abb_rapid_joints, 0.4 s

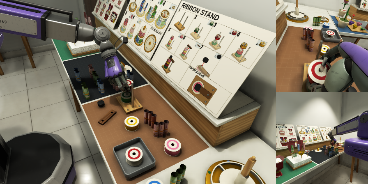R joints 16 76 96 -44 -61 118, 645 -291 98, 40 -13 -91, -31 -95 0, 52, tips 15 13 122, 24 81 123, 6 80 124, -9 30 71, -18 31 63. Torso joints 715. Base. Camera 444 -988 616, 27 74 -61, 94 -35 0
MoveAbsJ [16.1,75.8,95.8,-44.5,-61.0,117.8], vmax, fine, tool0;
g_MoveTo 52.3;
Set_thumb [15.0,12.8,122.2];
Set_index [23.6,80.5,123.0];
Set_middle [6.2,79.7,123.5];
Set_ring [-8.6,29.6,71.0];
Set_little [-17.6,30.9,63.1];
Set_torso [714.5];
Set_base [0.0,0.0,0.0];

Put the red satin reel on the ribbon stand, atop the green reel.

MoveAbsJ [16.2,72.5,104.6,-45.8,-58.7,120.4], vmax, fine, tool0;
g_MoveTo 37.5;
Set_thumb [15.1,17.1,121.4];
Set_index [23.1,79.0,123.0];
Set_middle [6.2,74.4,122.6];
Set_ring [-8.7,29.3,69.7];
Set_little [-17.0,31.6,64.2];
